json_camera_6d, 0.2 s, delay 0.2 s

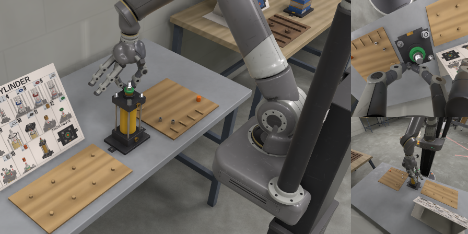R -167 -119 1559, -9 78 62, -88 23 -41, 10, tips 0 -19 176, 30 125 157, 0 14 178, -30 123 158. Base. Camera 1101, 10 -78 -62
{"arm": {"position": [-0.167, -0.119, 1.559], "rotation": [0.463, 0.582, -0.669, -0.882, 0.227, -0.413], "gripper": 0.010, "thumb": [0.000, -0.019, 0.176], "index": [0.030, 0.125, 0.157], "middle": [0.000, 0.014, 0.178], "ring": [-0.030, 0.123, 0.158]}, "base": [0.000, 0.000, 0.000]}

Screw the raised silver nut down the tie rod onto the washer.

{"arm": {"position": [-0.166, -0.119, 1.560], "rotation": [-0.375, 0.544, -0.751, -0.923, -0.296, 0.247], "gripper": 0.000, "thumb": [0.000, -0.011, 0.173], "index": [0.030, 0.119, 0.162], "middle": [0.000, 0.003, 0.173], "ring": [-0.030, 0.117, 0.162]}, "base": [0.000, 0.000, 0.000]}
